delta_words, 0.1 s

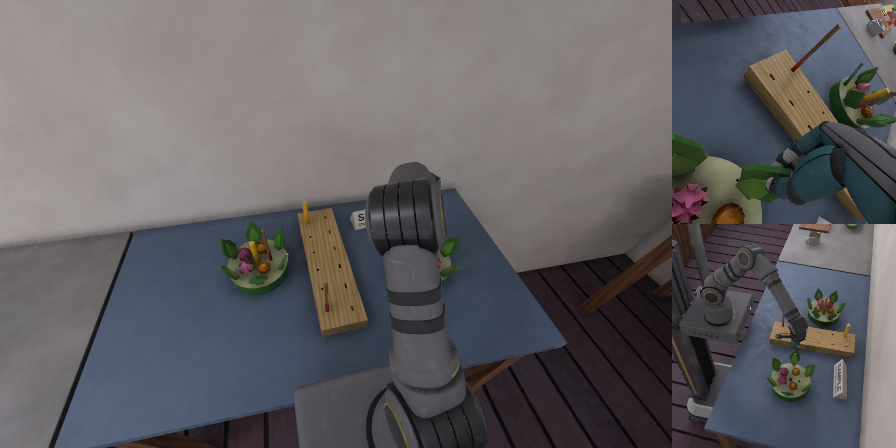R 161 624 487, 33 93 16, -90 36 -26, 4, tips 12 31 104, 17 47 106, 4 48 106. Base. Camera 745, 0 74 68, 100 0 0

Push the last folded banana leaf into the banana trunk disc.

R right 1 down 6 tipaway 0 close 4t500510497i500494498m500496498 B500500500
